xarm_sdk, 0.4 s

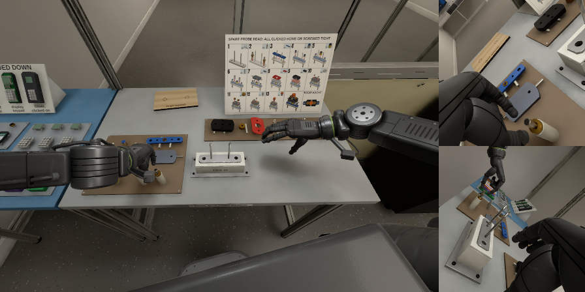R 389 -260 114, 16 39 -91, 36 83 42, 81, tips 13 -10 103, 18 89 104, 3 90 105, -11 90 102, -24 88 86. L 410 114 98, 0 0 -100, -96 29 0, 10, tips 12 -23 105, 13 -55 105, 5 -37 62, -8 -34 55, -18 -33 50. Base. Head -13 53. Camera 124 -18 535, 58 -13 -80, -23 -97 0
right.set_servo_cartesian([389.0, -260.4, 114.4, 155.0, -0.2, 156.8])
right.set_gripper_position(850)
right.move_thumb(12.6, -10.4, 103.3)
right.move_index(17.7, 89.0, 104.2)
right.move_middle(3.3, 89.7, 105.3)
right.move_ring(-10.5, 89.9, 102.2)
right.move_little(-23.6, 87.9, 85.7)
left.set_servo_cartesian([409.7, 114.1, 98.4, -179.9, 0.2, -107.0])
left.set_gripper_position(106)
left.move_thumb(12.3, -23.2, 104.7)
left.move_index(12.7, -55.0, 105.4)
left.move_middle(5.1, -36.8, 62.4)
left.move_ring(-8.2, -33.8, 55.5)
left.move_little(-18.2, -32.9, 50.3)
base.move(0.0, 0.0, 0.0)
head.move(-13.1, 53.4)

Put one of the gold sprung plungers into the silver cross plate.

right.set_servo_cartesian([389.2, -260.5, 114.4, 155.0, -0.2, 156.8])
right.move_thumb(12.5, -10.3, 103.3)
right.move_index(17.8, 89.0, 104.3)
left.set_servo_cartesian([410.6, 107.8, 86.5, -179.9, -0.3, -107.0])
left.set_gripper_position(105)
left.move_thumb(12.4, -23.2, 104.7)
left.move_index(12.1, -55.1, 105.4)
left.move_middle(5.1, -36.6, 62.4)
left.move_little(-17.9, -33.2, 50.1)
base.move(0.1, 0.0, 0.0)
head.move(-13.0, 53.3)
